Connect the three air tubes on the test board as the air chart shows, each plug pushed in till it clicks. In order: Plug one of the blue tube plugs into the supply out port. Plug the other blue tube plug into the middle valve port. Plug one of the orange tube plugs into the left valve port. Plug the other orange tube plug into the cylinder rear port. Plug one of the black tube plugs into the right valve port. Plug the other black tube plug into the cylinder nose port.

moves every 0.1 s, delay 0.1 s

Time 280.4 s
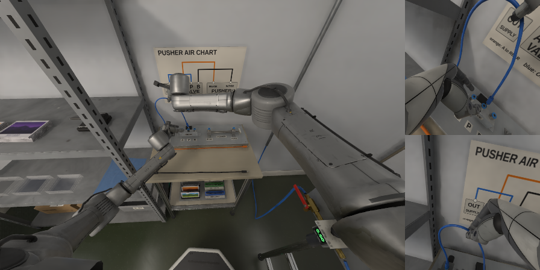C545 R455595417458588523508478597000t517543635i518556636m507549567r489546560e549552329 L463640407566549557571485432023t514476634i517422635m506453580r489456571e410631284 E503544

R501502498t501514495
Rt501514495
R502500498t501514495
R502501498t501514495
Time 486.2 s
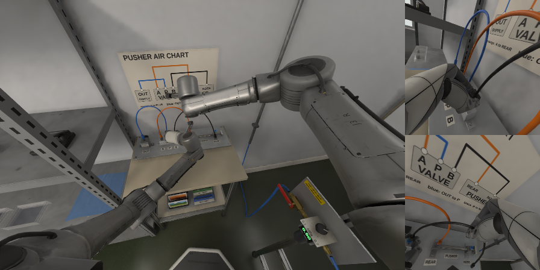C545 R489602400502599513519487597000t517544635i518555635m507548567r489546560e563536329 L457642399494563578600506502002t516463634i517439635m507451568r488454560e442634289 E503544

R499501499t502515495 L498501499500500496500
R499501499t502515495
R500502499t502515495 L499502499
R501502499t502515495
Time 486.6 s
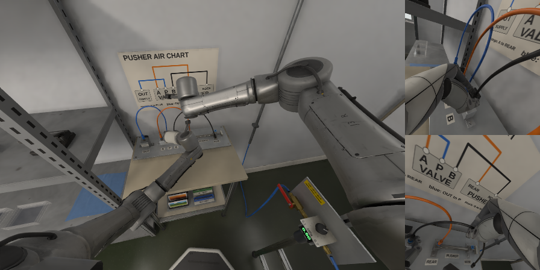C545 R488603400502599513518487597000t517544635i518555635m507548567r489546560e563537329 L457643399498563578600501502002t516463634i517439635m507451568r488454560e441635288 E503544

Rt502515495 L500502499
R500500499t502515495
Rt502515495
R500499499t502515495
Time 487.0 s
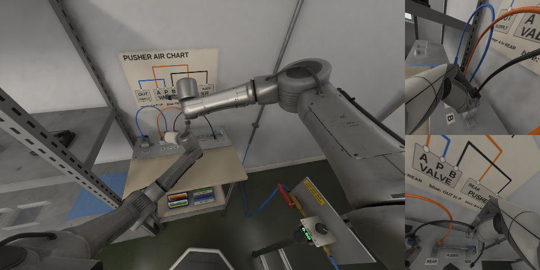C545 R488604400502599513519487597000t517544635i518555635m507548567r489546560e563538329 L457643399498563578600501502002t516463634i518439635m507451568r488454560e441635288 E503544

Rt502515495
Rt502515495
Rt502515495
Rt502515495
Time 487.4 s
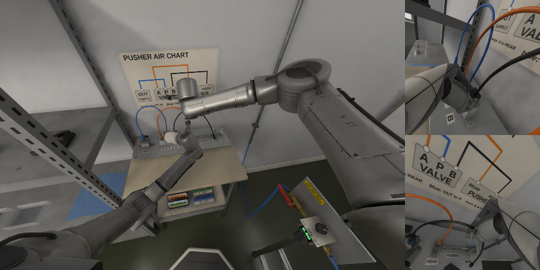C545 R488604400502599513519487597000t517544635i518555635m507548567r489546560e563538329 L457643399498563578600501502002t516463634i518439635m507451568r488454560e441635288 E503544

Rt502515495
Rt502515495
Rt502515495 Lt501485495i502514494m500500501r501500501
Rt502515495 Lt503475490i505524489
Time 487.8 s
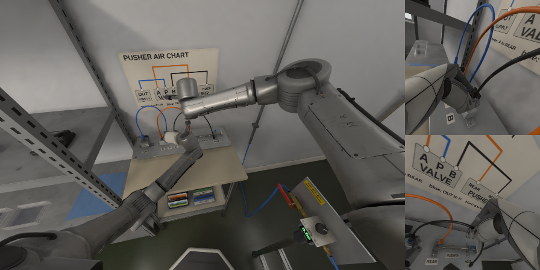C545 R488604400502599513519487597000t517544635i518555635m507548567r489546560e563538329 L457643399498563578600501502002t516463634i518439635m507451568r488454560e441635288 E503544

Rt502515495 Lt504469486i506529485
Rt502515495 L499502500t504470486
Rt502515495 L499504500t503470487i506530485
Rt502515495 L499505499t503470487m500500499
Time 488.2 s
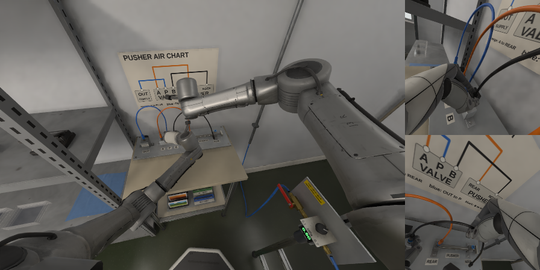C545 R488604400502599513519487597000t517544635i518555635m507548567r489546560e563538329 L456643399498563578600501502000t517462633i517440635m507451568r489454561e441635288 E503544

Rt502515495 L500504499t503470487
Rt502515495 L500504499t503470487
Rt502515495 L500505499499500500500t504470487
Rt502515495 L499506499t504470487r499500499
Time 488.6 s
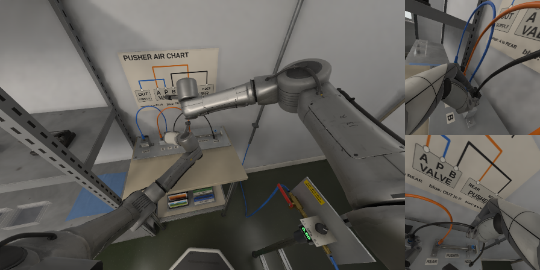C545 R488604400502599513519487597000t517544635i518555635m507548567r489546560e563538329 L457644399498563578600501502000t517462634i518440635m507451568r489454561e441635288 E503544

Rt502515495 L499507500t503470487
Rt502515495 L499508500t503470487
Rt502515495 L499509499t503470487
Rt502515495 L499510499t503470487
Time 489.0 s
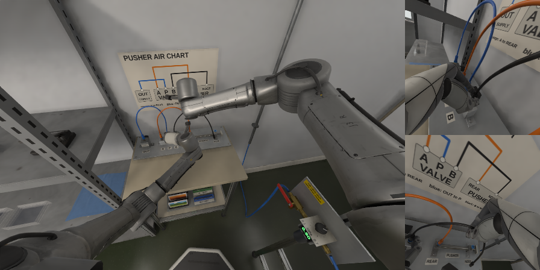C545 R488604400502599513519487597000t517544635i518555635m507548567r489546560e563538330 L456645400498563578600501502000t517462634i518440635m507451568r488454560e441635288 E503544

Rt502515495 L499510500t503470487
Rt502515495 Lt503470487
Rt502515495 Lt503470487
Rt502515495 Lt503470487
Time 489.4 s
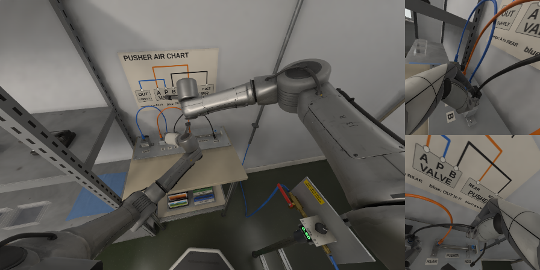C545 R488604400502599513519487597000t517544635i518555635m507548567r489546560e563538330 L456646400498563578600501502000t517462634i518440635m507451568r488454560e442635288 E503544

Rt502515495 Lt503470487
Rt502515495 Lt503470487
Rt502515495 Lt503470487
Rt502515495 Lt503470487
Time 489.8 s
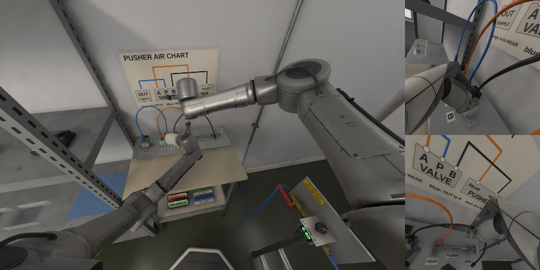C545 R488604400502599513519487597000t517544635i518555635m507548567r489546560e563538330 L456646400498563578600501502000t517462634i518440635m507451568r488454560e442635288 E503544

Rt502515495 Lt503470487
Rt502515495 Lt503470487
Rt502515495 Lt503470487
Rt502515495 Lt503470487
Rt502515495 L499506499t503470487
Rt502515495 L499504499t503470487
Rt502515495 L499503499t503470487
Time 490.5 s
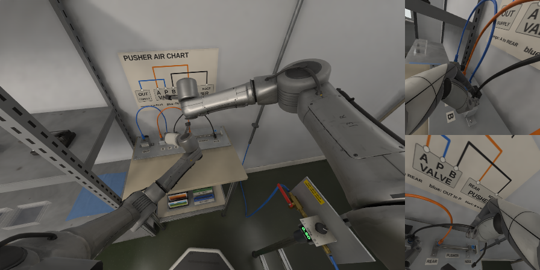C545 R488604400502599513519487597000t517544635i518555635m507548567r489546560e563538330 L456646400498563578600500502000t517462634i518440635m507451568r488454560e442635288 E503544

Rt502515495 L500501499t503470487e497498503
Rt502515495 L500500499t503470487
Rt502515495 L499498499t503470487
Rt502515495 L499497499t503470487
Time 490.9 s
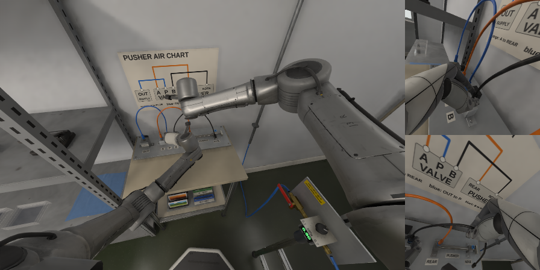C545 R488604400502599513519487597000t517544635i518555635m507548567r489546560e563538329 L457645399498563577600500502000t517462634i518440635m507451567r488454560e441635288 E503544

Rt502515495 L500496499t504470487
Rt502515495 L500496499t504469486
Rt502515495 Lt504469487
Rt502515495 Lt504469487
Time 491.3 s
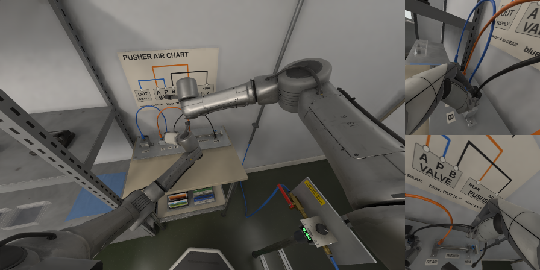C545 R488604400502599513519487597000t517544635i518555635m507548567r489546560e563538329 L456645399498564577600501502000t517462634i518440635m507451567r488454560e441635288 E503544

Rt502515495 L500496498t504469487
Rt502515495 Lt504469486
Rt502515495 Lt504469486
Rt502515495 Lt504469486
Rt502515495 Lt503469486
Rt502515495 Lt503473489i505527487
Rt502515495 Lt501487496i502513495
Rt502515495 Lt500501500i499500500
Rt502515495 Li500499500
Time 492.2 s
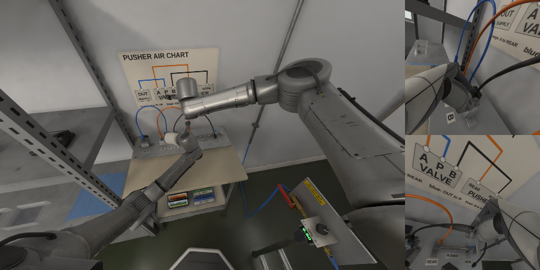C545 R488604399502599513519487597000t517544635i518555635m507548567r489546560e563538329 L456645399498564577600501502001t516463634i517439635m507451567r488454560e441635288 E503544

Rt502515495
Rt502515495 Lt500499500i500499500
Rt502515495 Lt500501500i500498500
Rt502515495 Lt499504499i499493499m500500502r500501502
Rt502515495 Lt499506499i499493500r500501505
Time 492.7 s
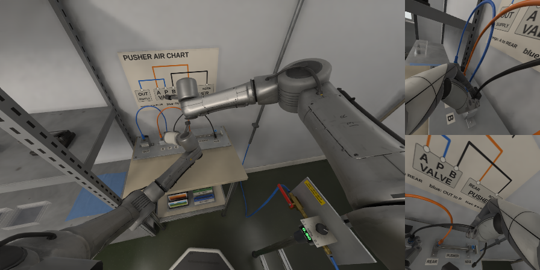C545 R488604400502599513519487597000t517544635i518555635m507548567r489546560e563538329 L456644399498563577600501502005t516465635i517437636m507451567r488454560e441635288 E503544

Rt502515495 Lt499504500i499494500m500501507r501503507
Rt502515495 Lt500501501m500503507r501502507
Rt502515495 Li499496501m500501507r501501506
Rt502515495 Lt500499500m500500506r500500504
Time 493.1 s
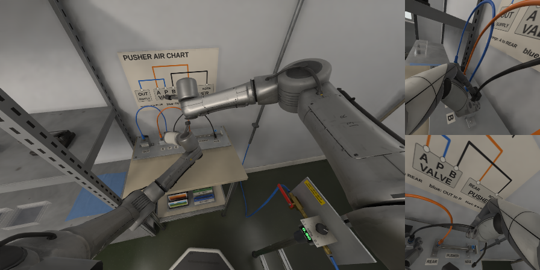C545 R488604400502599513519487597000t517544635i518555635m507548567r489546560e563538329 L456644399498563577600501502012t515470634i517432635m507453574r489457567e441635288 E503544

Rt502515495 L500499498
Rt502515495 L499499496i499497500
R500498500500499499500t502515495 L499499494
R500498501500498499500t502515495 L499498492
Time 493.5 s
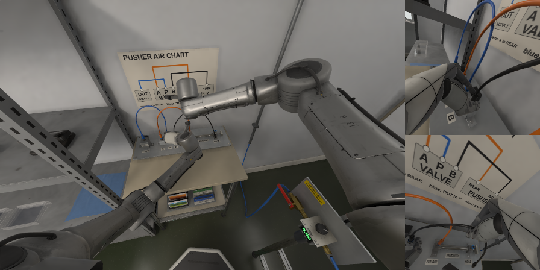C545 R488604400502599513519487597000t517544635i518555635m507548567r489546560e563538329 L456644398498564577600501502011t515469634i516430636m507453579r489457571e441635288 E503544

R500498502500497499500t502515495 L500498491
R501498502500496499500t502515495 L501498491i500501500
R501498503500496498500t502515495 L502497490
R501497504500496498500t502515495e496498500 L502497489
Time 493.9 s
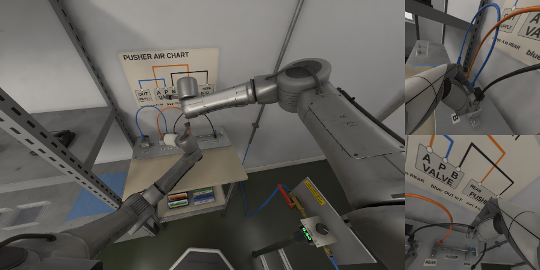C545 R488604401503599513514487598000t517544635i518555635m507548567r489546560e563538329 L456644395498563577600501502012t515469634i516428636m507453580r489457571e440636285 E503544

R500497504500495498500t502515495 L502497489
R501497504501495498500t502515495 L501497490
R501498504501495498500t502515495 L503496492501501500500
R501498504500495498500t502515495 L507496493501503499500
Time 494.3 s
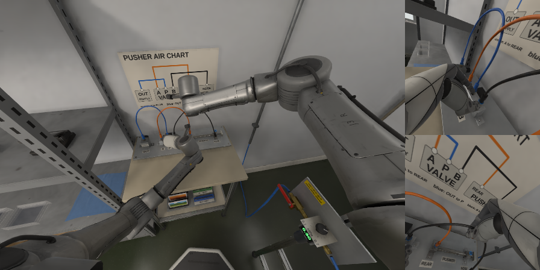C545 R488603403506599513507486599000t517544635i518555635m507548567r489546560e562536329 L457643391498563577600501502012t515469634i516429635m507453580r489457571e440638283 E503544

R500498504500494499500t502515495 L514495494501507498500
R500498504500494500500t502515495 L521495494502510497500
R500499504500495500500t502515495 L527494495503513496500e494502495
R500499504500496500500t502515495 L533494497504516495500
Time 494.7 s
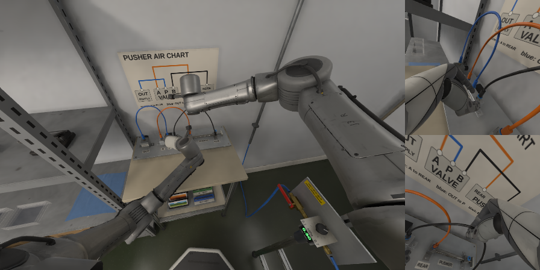C545 R488603406507599514499486599000t517544635i518555635m507548567r489546560e563536329 L462642389507562578600498493012t515469634i516429635m507453580r489457571e439639280 E503544

R500499503501496501500t502515495 L535495499503518494500
R500499503501496501500t502515495 L535496499503517494500
R500498502500496500500t502515495 L533497500503516495500e495500501
R500498502500497500500t502515495 L530499502503514496500
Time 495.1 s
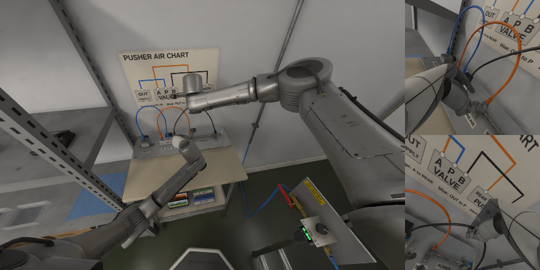C545 R488603408506599515493486599000t517544635i518555635m507548567r489546560e564537329 L477640389530557577595491470012t515469634i516429635m507453580r489457571e438640277 E503544

Rt502515495 L526499504503512496500
R500499500500499500500t502515495 L525499504503511496500
Rt502515495 L524499505502511497500e498496508
Rt502515495 L523500507502510497500
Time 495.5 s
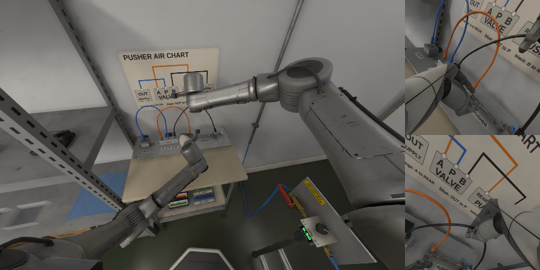C545 R488603409506599515490486598000t517544635i518555635m507548567r489546560e564537329 L489639390546552572587488453012t515469634i516429635m507453580r489457571e437640278 E503544

R501499498t502515495 L520500508502509497500
Rt502515495 L519500508502508497500
Rt502515495 L517500507501507498500
Rt502515495 L517500507501506498500e501493511
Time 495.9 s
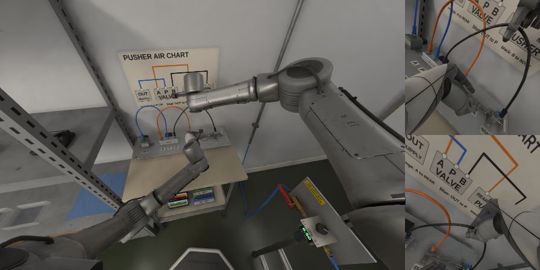C545 R488603409506599515489486598000t517544635i518555635m507548567r489546560e564537329 L498640394557548567580486442012t515469634i516429635m507453580r489457571e437639281 E503544

Rt502515495 L514500507501506498500
Rt502515495 L511500506501505498500
Rt502515495 L509500505501504499500
Rt502515495 L508499504501503499500
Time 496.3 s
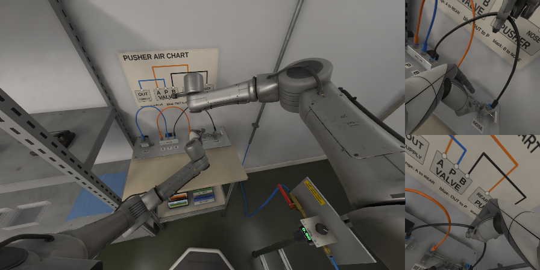C545 R488603409506599515489486598000t517544635i518555635m507548567r489546560e564538329 L504641397564546562574484435012t515469634i516429635m507453580r489457571e438637284 E503544

Rt502515495 L505500502
Rt502515495
Rt502515495
Rt502515495
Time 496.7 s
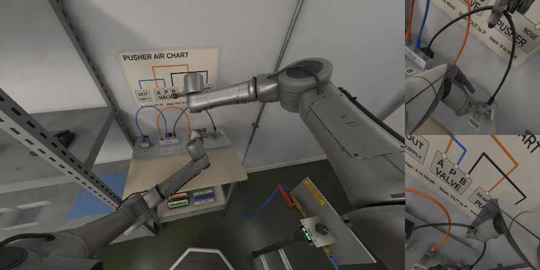C545 R488603409506599515489486598000t517544635i518555635m507548567r489546560e564537329 L506641398566544561572484433012t515469634i516429635m507453580r489457571e438636286 E503544

Rt502515495
Rt502515495
Rt502515495
Rt502515495
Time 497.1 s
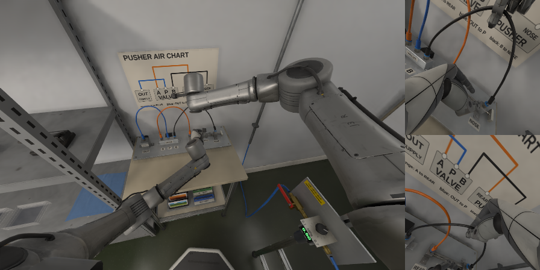C545 R488603409506599515489486598000t517544635i518555635m507548567r489546560e564537329 L506641398566544561572484433012t515469634i516429635m507453580r489457571e438636286 E503544

Rt502515495
Rt502515495
Rt502515495
Rt502515495
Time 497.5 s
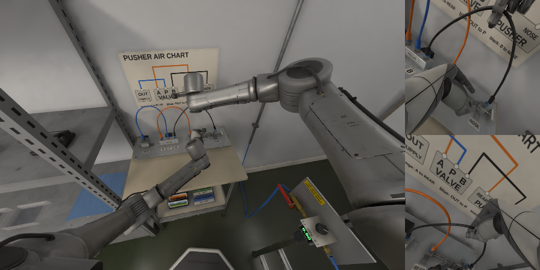C545 R488603409506599515489486598000t517544635i518555635m507548567r489546560e564537329 L506641398566544561572484433012t515469634i516429635m507453580r489457571e438636286 E503544

Rt502515495
Rt502515495
Rt502515495
Rt502515495
Rt502515495
Rt502515495
Rt502515495
Rt502515495
Rt502515495
Rt502515495
Rt502515495
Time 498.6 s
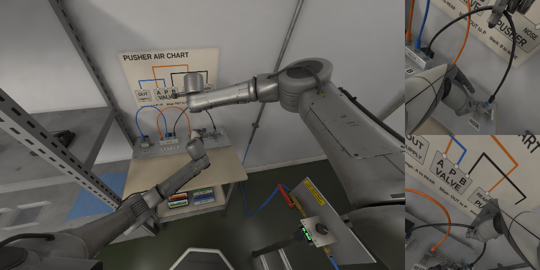C545 R488603409506599515489486598000t517544635i518555635m507548567r489546560e564537329 L506641398566544561572484433012t515469634i516429635m507453580r489457571e438636286 E503544

Rt502515495
Rt502515495
Rt502515495
Rt502515495
Rt502515495
Rt502515495
Rt502515495
Rt502515495
Rt502515495
Rt502515495
Rt502515495
Rt502515495
Rt502515495
Rt502515495
Rt502515495
Rt502515495
Rt502515495
Rt502515495
Rt502515495
Rt502515495
Rt502515495
Rt502515495
Rt502515495
Rt502515495
Rt502515495
Rt502515495
Rt502515495
Rt502515495
Rt502515495
Rt502515495
Rt502515495
Rt502515495
Rt502515495
Rt502515495
Rt502515495
Rt502515495
Rt502515495
Rt502515495
Rt502515495
Rt502515495
Rt502515495
Rt502515495
Rt502515495
Rt502515495
Rt502515495
R500499499500500501500t502515495
Rt502515495
R501499499t502515495
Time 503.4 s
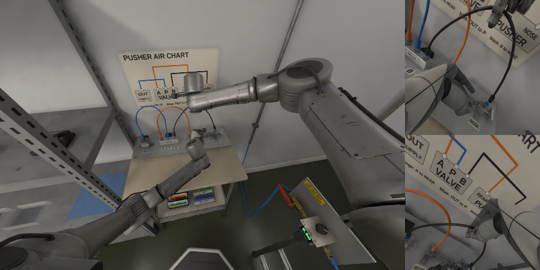C545 R488603409505599515489486598000t517544635i518555635m507548567r489546560e564538329 L506641398566544561572484433012t515469634i516429635m507453580r489457571e438636286 E503544

Rt502515495
R501499499500500501500t502515495
R501499500t502515495
Rt502515495
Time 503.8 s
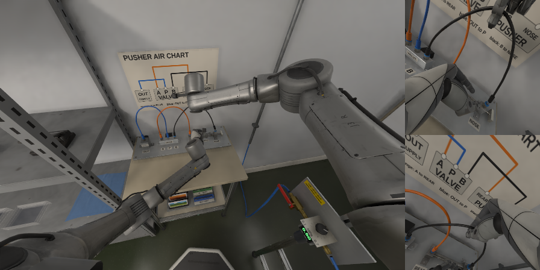C545 R488604409504599514490486598000t517544635i518555635m507548567r489546560e564538329 L506641398566544561572484433012t515469634i516429635m507453580r489457571e438636286 E503544

Rt502515495
R501499499500500501500t502515495
Rt502515495
Rt502515495
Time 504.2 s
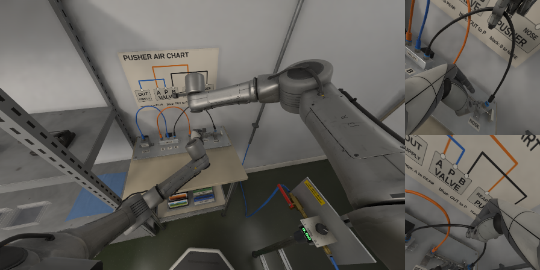C545 R488604409503599514490486599000t517544635i518555635m507548567r489546560e564538329 L506641398566544561572484433012t515469634i516429635m507453580r489457571e438636286 E503544

R500499498t502515495
Rt502515495
Rt502515495
Rt502515495
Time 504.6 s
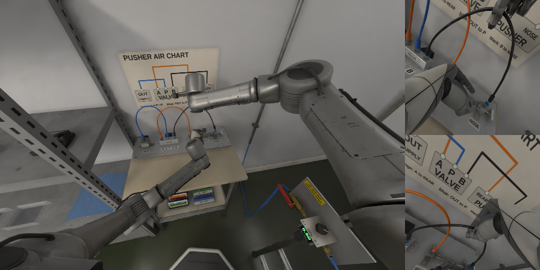C545 R488604409503599514490486599000t517544635i518555635m507548567r489546560e564538329 L506641398566544561572484433012t515469634i516429635m507453580r489457571e438636286 E503544

Rt502515495
Rt502515495
Rt502515495
Rt502515495
Rt502515495
Rt502515495
Rt502515495
Rt502515495
Rt502515495
Rt502515495
Rt502515495
Rt502515495
Rt502515495
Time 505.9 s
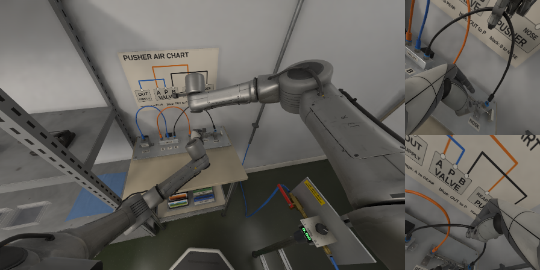C545 R488604409503599514490486599000t517544635i518555635m507548567r489546560e564538329 L506641398566544561572484433012t515469634i516429635m507453580r489457571e438636286 E503544

Rt502515495
Rt502515495
Rt502515495
Rt502515495
Rt502515495
Rt502515495
Rt502515495
Rt502515495
Rt502515495
Rt502515495
Rt502515495
Rt502515495
Rt502515495
Rt502515495
Rt502515495
Rt502515495
Rt502515495
Rt502515495
Rt502515495
R501499498t502515495
Rt502515495
Rt502515495
R501499498t502515495
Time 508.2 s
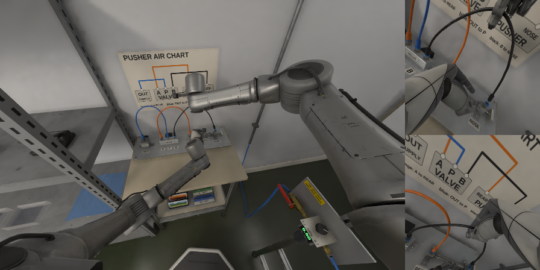C545 R488604409503599514490486598000t517544635i518555635m507548567r489546560e565538329 L506641398566544561572484433012t515469634i516429635m507453580r489457571e438636286 E503544

Rt502515495
Rt502515495
Rt502515495
Rt502515495
Rt502515495
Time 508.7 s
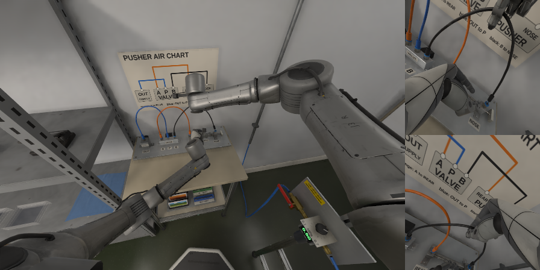C545 R488604409503599514490486598000t517544635i518555635m507548567r489546560e565538329 L506641398566544561572484433012t515469634i516429635m507453580r489457571e438636286 E503544

Rt502515495
Rt502515495
Rt502515495
Rt502515495
Rt502515495
Rt502515495
Rt502515495
Rt502515495
Rt502515495
Rt502515495
Rt502515495
Rt502515495
Rt502515495
Rt502515495
Rt502515495
Rt502515495
Rt502515495
Rt502515495
Rt502515495
Rt502515495
Rt502515495
Rt502515495
Rt502515495
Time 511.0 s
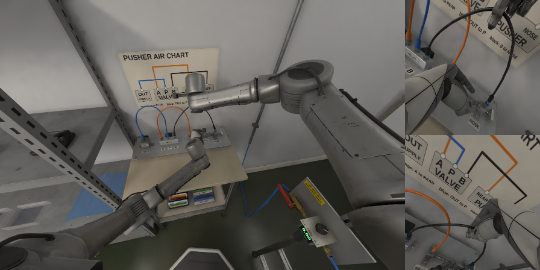C545 R488604409503599514490486599000t517544635i518555635m507548567r489546560e565538329 L506641398566544561572484433012t515469634i516429635m507453580r489457571e438636286 E503544

Rt502515495
Rt502515495
Rt502515495
Rt502515495
Rt502515495
Rt502515495
Rt502515495
Rt502515495
Rt502515495
Rt502515495
R501499498t502515495
Rt502515495
Rt502515495
R502499499t502515495
Rt502515495
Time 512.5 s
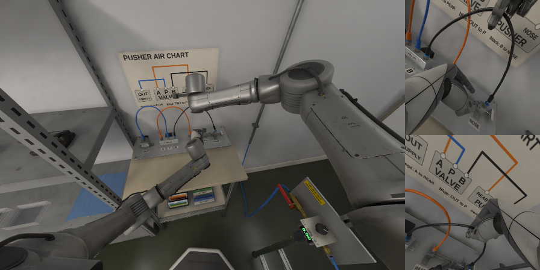C545 R488604409503599514490486598000t517544635i518555635m507548567r489546560e565538329 L506641398566544561572484433012t515469634i516429635m507453580r489457571e438636286 E503544

R501499498500500501500t502515495
R501499498t502515495
Rt502515495
Rt502515495
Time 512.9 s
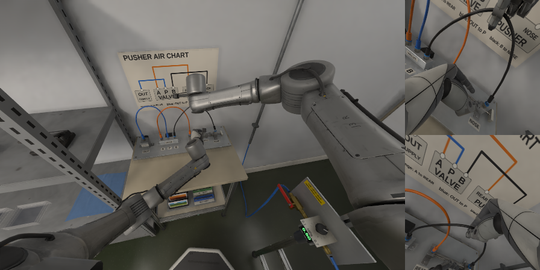C545 R488604409503599514490486598000t517544635i518555635m507548567r489546560e566539329 L506641398566544561572484433012t515469634i516429635m507453580r489457571e438636286 E503544

R501499499500500501500t502515495
Rt502515495
R500499499500500501500t502515495
Rt502515495
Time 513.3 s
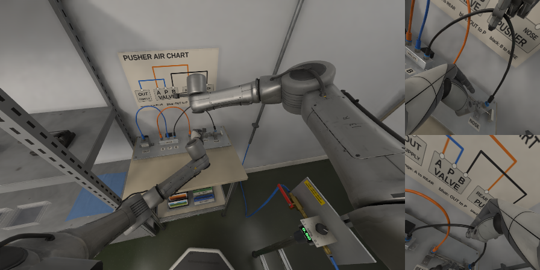C545 R488604409502599514490486599000t517544635i518555635m507548567r489546560e566539329 L506641398566544561572484433012t515469634i516429635m507453580r489457571e438636286 E503544

R500499498500500501500t502515495
Rt502515495
Rt502515495
Rt502515495
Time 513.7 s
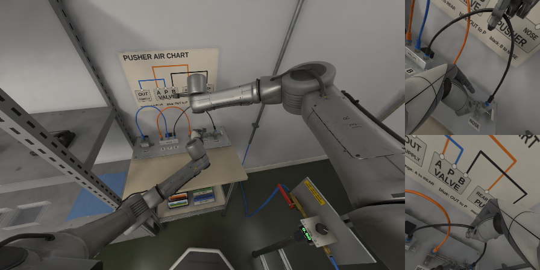C545 R488604409501599514490486599000t517544635i518555635m507548567r489546560e566539329 L506641398566544561572484433012t515469634i516429635m507453580r489457571e438636286 E503544

Rt502515495
Rt502515495
Rt502515495
Rt502515495
Rt502515495
Rt502515495
Rt502515495
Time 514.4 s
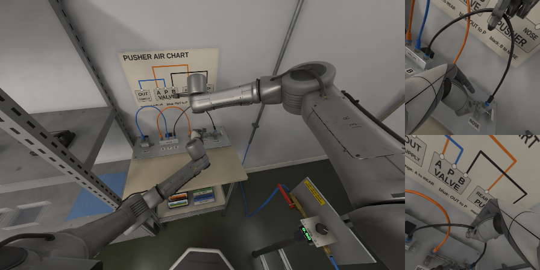C545 R488604409501599514490486599000t517544635i518555635m507548567r489546560e566539329 L506641398566544561572484433012t515469634i516429635m507453580r489457571e438636286 E503544

Rt502515495
Rt502515495
Rt502515495
Rt502515495
Rt502515495
Rt502515495
Rt502515495
R500499499500500501500t502515495 L502499500
Rt502515495 L503501502
Rt502515495 L504502504
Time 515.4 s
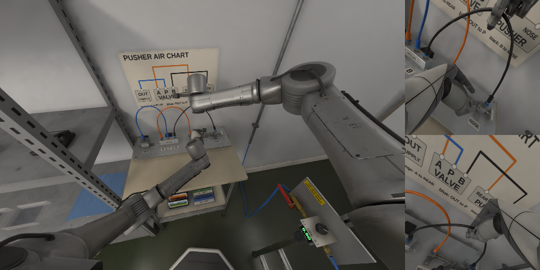C545 R488604409500599514490486599000t517544635i518555635m507548567r489546560e566539329 L507641399566544561572484433012t515469634i516429635m507453580r489457571e439636286 E503544

Rt502515495 L505503505
R500498498500500501500t502515495 L507503506
Rt502515495 L507504508
R500499498499500501500t502515495 L508504509
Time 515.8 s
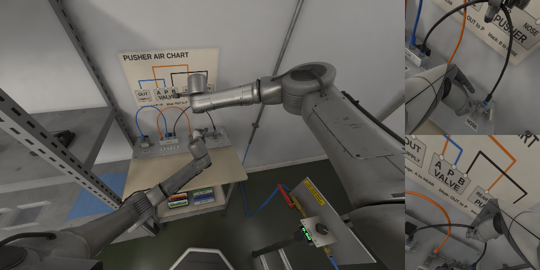C545 R488604409499599514490486599000t517544635i518555635m507548567r489546560e567540329 L509643401566544561572484433012t515469634i516429635m507453580r489457571e441635287 E503544

Rt502515495 L508504509
R500499499500500501500t502515495 L508502509499500500500
Rt502515495 L508500509
Rt502515495 L508499508e507492512
